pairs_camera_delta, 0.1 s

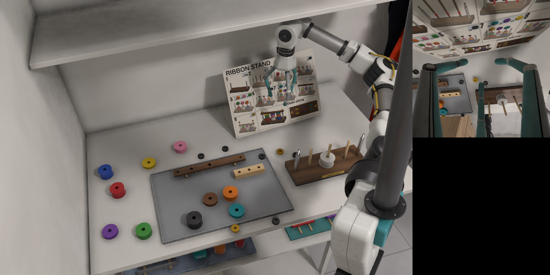R 308 -167 1498, 6 72 69, 93 22 -31, 76, tips 0 -44 199, 39 22 199, -38 22 200. Base. Camera 1133, -7 -71 -70

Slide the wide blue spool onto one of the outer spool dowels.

position x=+0 y=+0 z=-1 rotation rx=+0.1 ry=+0.0 rz=+0.0 grip=+1 thumb thumb_x=+0 thumb_y=-1 thumb_z=+1 index index_x=+0 index_y=+0 index_z=+1 middle middle_x=+0 middle_y=+0 middle_z=+0 | base forward=+3 left=+0 turn_left=+1.5
